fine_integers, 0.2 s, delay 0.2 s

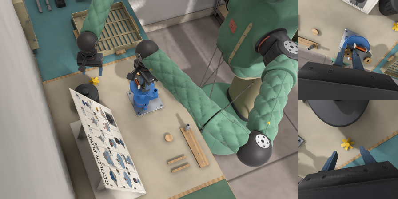R 871 -56 74, 0 0 -100, 92 -38 0, 68. L 688 160 190, 0 0 -100, 22 -98 0, 24. Base. Camera 986 878 1306, -22 -49 -85, -94 34 5
87112,-5575,7448,26097,17403,-7,6801,68847,16047,19013,-31195,-3499,6,2396,0,0,0

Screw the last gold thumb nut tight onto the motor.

87111,-5589,7455,26097,17402,-2,6801,68762,16069,19049,-29663,10332,2,1546,1,-1,3
